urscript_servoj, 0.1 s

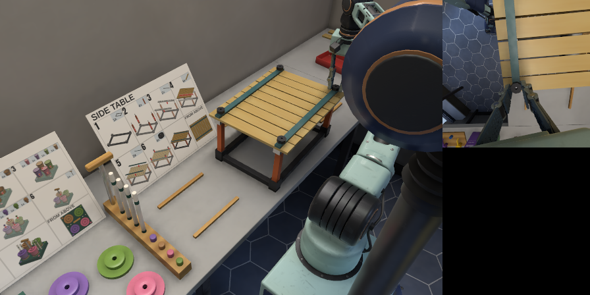R joints 90 71 88 53 -74 100 -139, 323 -568 231, 0 0 -100, 97 23 0, 25. Torso joints 346. Base. Camera -75 485 880, 49 -55 -67, -75 -67 0
servoj([1.5711, 1.2338, 1.5424, 0.9276, -1.2860, 1.7458, -2.4242])
rq_move(209)
set_torso([0.346])
set_base([0.000, 0.000, 0.0000])

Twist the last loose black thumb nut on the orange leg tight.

servoj([1.5671, 1.2222, 1.5195, 0.9254, -1.2651, 1.7380, -1.9905])
rq_move(255)
